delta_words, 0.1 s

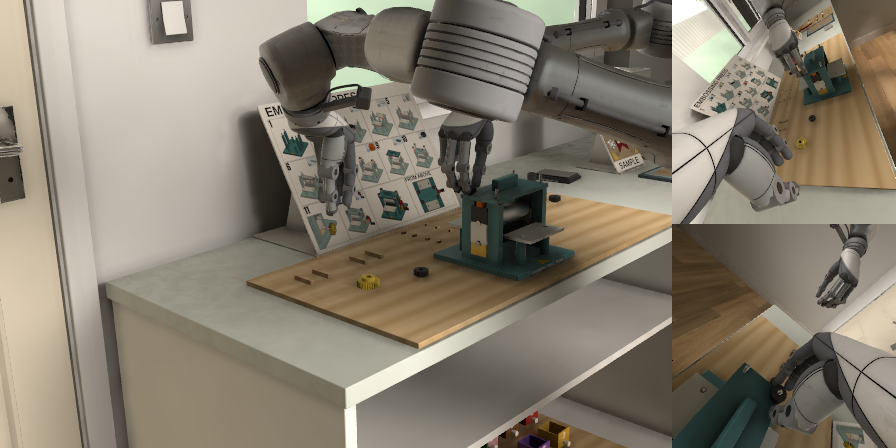R 213 366 1434, 0 100 1, -66 1 -75, 28, tips 15 28 134, 25 73 135, 7 73 136, -11 44 71. L -9 323 1186, 0 100 0, -27 0 -96, 29, tips 15 -28 134, 25 -74 135, 7 -74 135, -12 -74 131. Base. Camera 1281, -1 29 96, 100 3 0

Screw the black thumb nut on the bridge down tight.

R up 1 near 3 ccw 6 close 1t500500500i500500501m500500500r500500500 L near 1t500499500i500499500m500499500r500500500 B500500500
